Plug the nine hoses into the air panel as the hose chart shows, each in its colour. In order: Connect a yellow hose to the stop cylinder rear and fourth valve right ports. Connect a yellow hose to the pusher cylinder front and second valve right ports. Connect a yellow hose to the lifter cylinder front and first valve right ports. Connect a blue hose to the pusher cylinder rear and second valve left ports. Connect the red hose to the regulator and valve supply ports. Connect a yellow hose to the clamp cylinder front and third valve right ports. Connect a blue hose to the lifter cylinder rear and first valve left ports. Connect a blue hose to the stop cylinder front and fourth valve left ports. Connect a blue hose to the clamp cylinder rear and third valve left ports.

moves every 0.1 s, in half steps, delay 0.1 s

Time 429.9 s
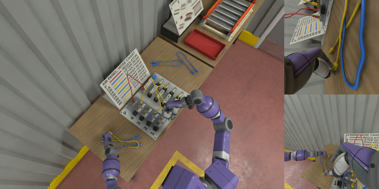C565 R531795345465573442414500551013t515527624i515567625m507543574r490540566e620809335 L416885333430569518474500403000t515461625i517445626m506456565r490459557e456821234

hold
hold
L500498500t502487496i502514495m500499500r500499500
Lt501495498i501506498
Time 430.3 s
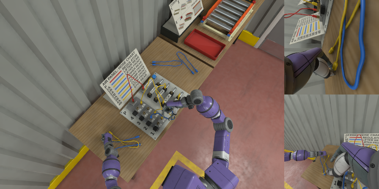C565 R531795345465573442414500551013t515527624i515567625m507543574r490540566e620809335 L416885333430569518474500403000t515461625i517445626m506456563r490458556e456821234

L498496499t500501500i500499500m500500501r500501500
L501494498501498498500m500501500r500501500
L508484502501490498500t500501500i500498500
L516474503500482500500t500502500i500498500
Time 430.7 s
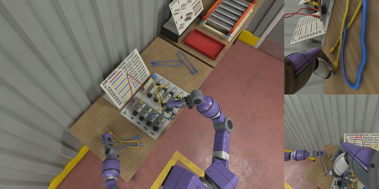C565 R531795345465573442414500551013t515527624i515567625m507543574r490540566e620809335 L417884333431570518476500403000t516462625i517443626m506456563r490458556e456821234

L524466505500472500500t499504500i499496500m500500501r500500501
L525462503500468500500t499509499i498491499m500500502r500501505
L522466504500472500500t500509499m500501507r500501506e507486521
L516474503500478500500t500507500m500501505r500500506
